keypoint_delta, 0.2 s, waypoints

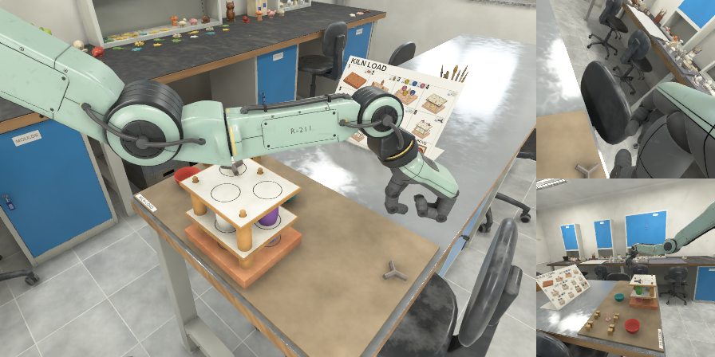R 290 457 490, 0 100 0, 100 0 -8, 12, tips 22 35 129, 23 78 131, 8 53 89, -13 48 80. Base. Camera 645, 0 60 80, 100 0 0

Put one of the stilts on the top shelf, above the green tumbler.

R500491500t500500500i500500500m500500500r500500500 B500500500
